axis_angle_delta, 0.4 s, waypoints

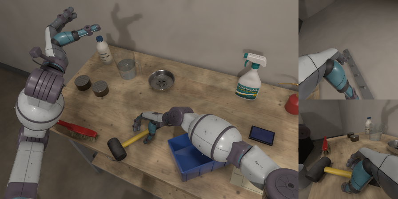R 649 187 26, -52 32 -80, 52 86 1, 61, tips 22 17 153, 34 97 155, 9 98 154. L 697 337 586, 94 -32 9, -32 -95 -2, 119, tips 21 14 152, 30 -130 154, 6 -130 154. Camera 245 -190 968, 50 36 -78, 45 -89 -12

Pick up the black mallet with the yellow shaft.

right position: -0.1 0.0 -0.2; rotation: -0.98 0.07 -0.21 0.2; gripper: 5.3; thumb: 0.0 0.5 0.0; index: 0.0 -0.4 0.0; middle: 0.0 -0.5 0.0
left position: 0.0 0.0 0.0; thumb: 0.0 0.0 0.0; index: 0.0 0.0 0.0; middle: 0.0 0.0 0.0
